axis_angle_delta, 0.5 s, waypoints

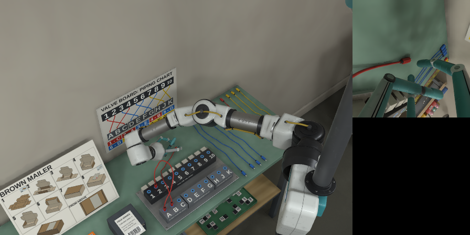R 572 -368 33, -29 -74 -60, -23 -56 80, 50, tips 0 53 154, 18 10 199, -17 10 200. Base. Camera 152 752 1565, 23 -63 -74, -95 -32 -2

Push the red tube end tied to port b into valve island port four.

position: -0.3 0.4 -0.1; rotation: -0.88 0.37 0.29 9.3; gripper: 5.0; thumb: 0.0 0.0 -0.1; index: 0.0 0.0 0.0; middle: 0.0 0.0 0.0
base: 0.0 0.0 0.0
